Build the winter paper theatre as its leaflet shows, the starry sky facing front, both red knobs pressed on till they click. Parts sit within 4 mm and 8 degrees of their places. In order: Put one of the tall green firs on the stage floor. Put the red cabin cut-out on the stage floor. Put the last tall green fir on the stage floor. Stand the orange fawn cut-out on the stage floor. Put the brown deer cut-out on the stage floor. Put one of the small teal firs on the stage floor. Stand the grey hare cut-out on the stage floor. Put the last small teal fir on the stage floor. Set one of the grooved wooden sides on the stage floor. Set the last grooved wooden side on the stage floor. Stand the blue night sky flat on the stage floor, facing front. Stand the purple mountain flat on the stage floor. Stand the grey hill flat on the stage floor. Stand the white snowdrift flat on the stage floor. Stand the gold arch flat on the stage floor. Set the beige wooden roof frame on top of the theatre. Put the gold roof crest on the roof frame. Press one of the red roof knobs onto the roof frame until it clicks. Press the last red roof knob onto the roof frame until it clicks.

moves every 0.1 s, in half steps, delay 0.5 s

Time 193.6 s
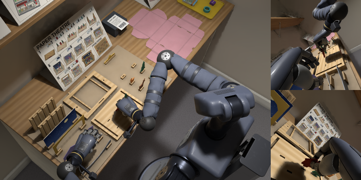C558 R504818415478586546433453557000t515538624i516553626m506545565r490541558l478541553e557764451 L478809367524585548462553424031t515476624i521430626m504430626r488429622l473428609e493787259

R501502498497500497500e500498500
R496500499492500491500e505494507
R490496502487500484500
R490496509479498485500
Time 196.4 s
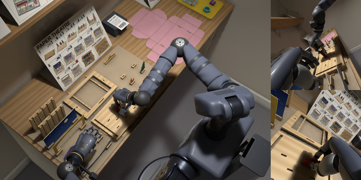C558 R502821420492600501427493568000t515537624i516554626m506545564r490542557l478542552e572758466 L478809367524585548462553424031t515476624i521430626m504430626r488429622l473428609e493787259

R500496500r500500502l500500502
R503480500m500500502
R506460502m500500502r500500502
R513440519501498498500m500500502r500500502l500500501
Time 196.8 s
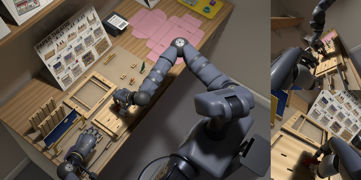C558 R502821420492600501427493568004t515533624i516560626m506544567r490541560l478541554e572758466 L478809367524584548462553424031t515476624i521430626m504430626r488429622l473428609e493787259

R522428539500496497500i500501500r500500502e545450524
R533440564498496496500m500501502
R543458583498496496500r500499501l501499501
R550474593500496497500r500499501
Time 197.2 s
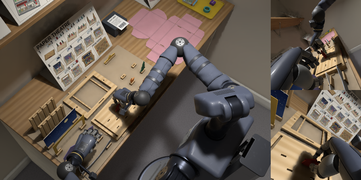C558 R502820420492600501427493568004t515533624i515561626m507542571r490541563l478540558e573757466 L478809367524584548462553424031t515476624i521430626m504430626r488429622l473428609e493787259

R549482598500494497500e607492531
R547492597e603498523
R548498595500496497500e599500515
R550504596501496496500
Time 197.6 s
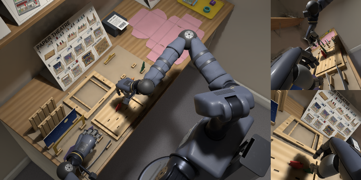C558 R507806429494600501426494567005t515533624i516562626m507543573r490541565l478540558e583748472 L478809367524584548462554424031t515476624i521430626m504430626r488429622l473428609e493787259

R550506596500496497500
R548512595498496496500
R547518594500496497500
R542526581500496497500
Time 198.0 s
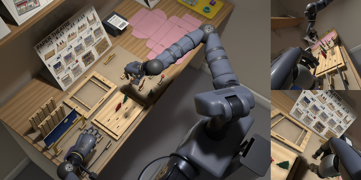C558 R517802450495600501423496564005t515533624i516562626m507543574r490540566l479539559e606747479 L478809367524584548462554424031t515476624i521430626m504430626r488429622l473428609e493787259

R533528564500496497500
R517520535
R507506511
hold
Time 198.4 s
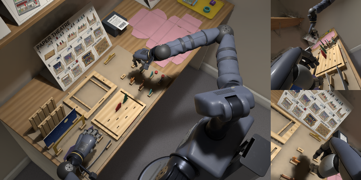C558 R528803471498600500421499562005t515533624i516562626m507543574r490540566l479539559e626749480 L478809367524584548462554424031t515476624i521430626m504430626r488429622l473428609e493787259

hold
hold
hold
R500512500
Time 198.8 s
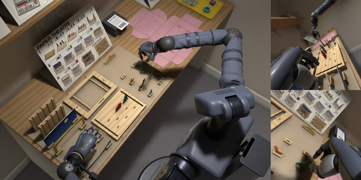C558 R535809485500600500420500559005t515533624i516562626m507543574r490540566l479539559e636752479 L478809367524585548462553424031t515476624i521430626m504430626r488429622l473428609e493787259

R498524499e494498501
R498528499
R500526500
R500528500
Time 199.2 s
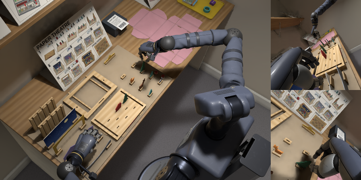C558 R536808485500600500420500560005t515533624i516562626m507543574r490540566l479539559e636752479 L478809367524585548462553424031t515476624i521430626m504430626r488429622l473428609e493787259

R500526500
R500516500
hold
hold
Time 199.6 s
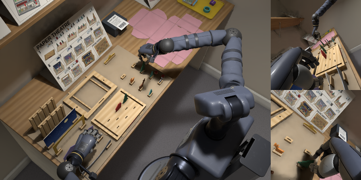C558 R535813485500600500420500560005t515533624i516562626m507543574r490540566l479539559e635752479 L478809367524584548462553424031t515476624i521430626m504430626r488429622l473428609e493787259

Rt500503500i500495500
Rt500504500i500494500
Ri501494500
Rt500504500i501493499
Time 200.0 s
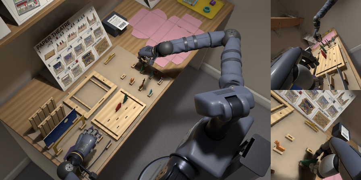C558 R535818485500600500420500560005t515533624i516562626m507543574r490540566l479539559e634754479 L478809367524585548462553424031t515476624i521430626m504430626r488429622l473428609e493787259

Ri501494499
Rt500504500
Rt500503499
Rt501507497i501493497m500500497r500500497l500500498
hold
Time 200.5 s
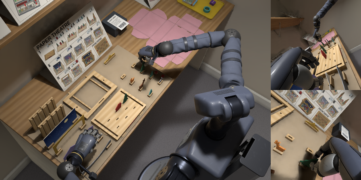C558 R535818485500600500420500560000t515536624i516556626m507543574r490540566l479539559e634754479 L478809367524585548462553424031t515476624i521430626m504430626r488429622l473428609e493787259

R500494500t501507498i501492498m500500497r500500497l501500497
R500486500m500500497r500500497
R500480500m500500497r500500497l501501498
R497478497t501508498m500500497r500500497l500500498
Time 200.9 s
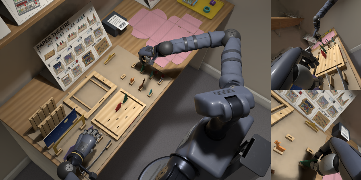C558 R535818485500600500420500560000t515538624i516553626m507543574r490540566l479539559e634754479 L478809367524584548462553424031t515476624i521430626m504430626r488429622l473428609e493787259

R484464494504502501500
R467450486509502505500m500500497r500501498l500501498
R452450460512502507500
R441458433513502506500e432480506
